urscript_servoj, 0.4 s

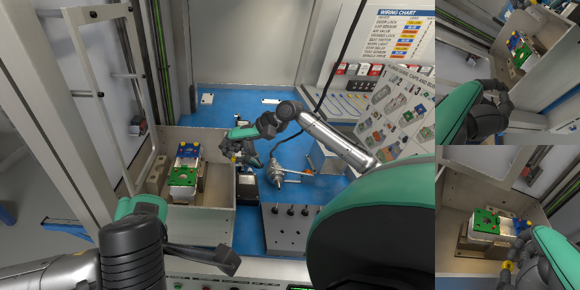R joints -9 58 19 111 81 -68 -17, 428 -365 1033, 2 15 -99, 90 44 9, 5, tips 18 32 107, 18 60 107, 7 44 67, -10 42 60, -21 40 54. L joints 81 15 -91 130 34 -103 69, 319 -63 1072, 26 25 -93, -83 55 -9, 0, tips 33 -78 95, 29 -110 121, 5 -40 64, -10 -37 59, -22 -38 54. Torso joints 364. Base. Head -36 36. Camera 83 -51 1437, 65 -47 -60, -58 -81 2
servoj([-0.1609, 1.0053, 0.3341, 1.9334, 1.4080, -1.1815, -0.2940]) # right
rq_move(242) # right
set_thumb([0.018, 0.032, 0.107]) # right
set_index([0.018, 0.060, 0.107]) # right
set_middle([0.007, 0.044, 0.067]) # right
set_ring([-0.010, 0.042, 0.060]) # right
set_little([-0.021, 0.040, 0.054]) # right
servoj([1.4064, 0.2602, -1.5867, 2.2768, 0.5876, -1.8027, 1.1957]) # left
rq_move(255) # left
set_thumb([0.033, -0.078, 0.095]) # left
set_index([0.029, -0.110, 0.121]) # left
set_middle([0.005, -0.040, 0.064]) # left
set_ring([-0.010, -0.037, 0.059]) # left
set_little([-0.022, -0.038, 0.054]) # left
set_torso([0.364])
set_base([0.000, 0.000, 0.0000])
set_head([-0.6209, 0.6202])

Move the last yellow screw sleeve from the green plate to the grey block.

servoj([-0.5331, 0.7581, 0.7634, 2.1486, 1.2461, -1.2466, -0.1686]) # right
rq_move(255) # right
set_thumb([0.018, 0.034, 0.105]) # right
set_index([0.019, 0.055, 0.106]) # right
set_middle([0.007, 0.045, 0.066]) # right
set_ring([-0.010, 0.043, 0.058]) # right
set_little([-0.022, 0.041, 0.052]) # right
servoj([1.4070, 0.2594, -1.5865, 2.2766, 0.5877, -1.8039, 1.1955]) # left
set_index([0.029, -0.109, 0.121]) # left
set_ring([-0.009, -0.038, 0.060]) # left
set_base([0.000, 0.000, -0.0002])
